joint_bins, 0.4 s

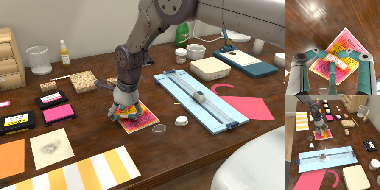R joints -14 78 66 22 85, 557 122 773, 24 6 -97, 31 -95 2, 30, tips 0 -22 111, 19 11 111, -19 11 111. Torso joints 675. Camera 12 308 1227, 76 -35 -55, -42 -91 0

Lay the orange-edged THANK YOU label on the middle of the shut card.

128 126 148 93 118 64 128 129 127 128 128 128 128 128 128 128
